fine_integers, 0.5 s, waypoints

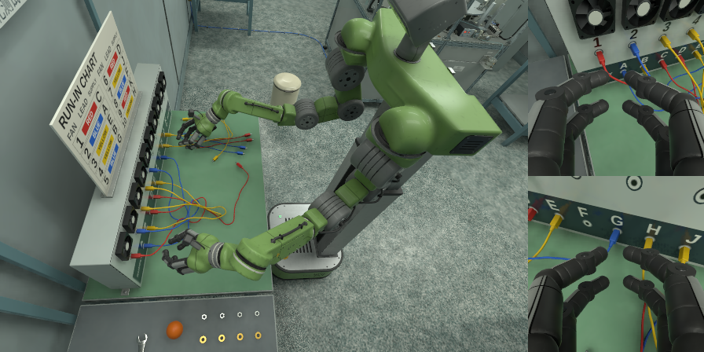R 654 -127 115, 73 25 -63, 33 -95 0, 15, tips 18 -16 147, 18 15 147, -18 15 147, -18 -16 147. L 619 349 218, 78 -29 -56, -34 -94 0, 15, tips 18 16 147, 18 -15 146, -18 -16 146, -18 16 146. Base. Camera 472 592 941, -13 -55 -82, -99 7 11
65420,-12708,11469,-26782,-4478,-12730,1500,1838,-1570,14653,1842,1529,14680,-1843,1543,14668,-1842,-1589,14658,61868,34894,21756,25981,-4569,13762,1494,1843,1571,14666,1842,-1524,14642,-1842,-1566,14639,-1842,1552,14644,0,0,0

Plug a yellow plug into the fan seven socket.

64796,-14110,7300,-22069,-10622,-11324,1493,1838,-1574,14652,1842,1571,14605,-1842,1595,14672,-1842,-1585,14662,61880,34889,21751,25976,-4562,13759,1475,1843,1599,14703,1842,-1528,14638,-1842,-1558,14642,-1842,1592,14620,12,-2,1
